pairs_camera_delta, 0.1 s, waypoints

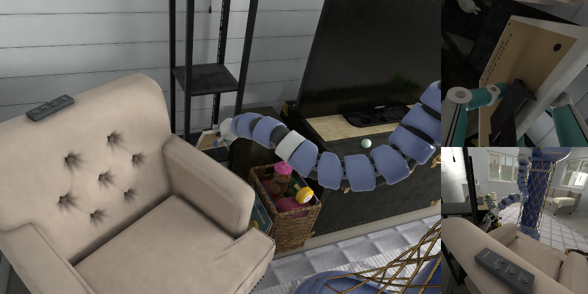R 2 -62 1357, -37 7 93, -20 -98 -1, 7, tips 0 -18 144, 5 7 141, -5 7 141. Camera 1202, 9 -76 -64

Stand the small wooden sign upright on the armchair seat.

position x=+57 y=-26 z=-92 rotation rx=+6.5 ry=-7.1 rz=-2.8 grip=+12 thumb thumb_x=+0 thumb_y=+27 thumb_z=-17 index index_x=-25 index_y=-18 index_z=-24 middle middle_x=+24 middle_y=-18 middle_z=-24
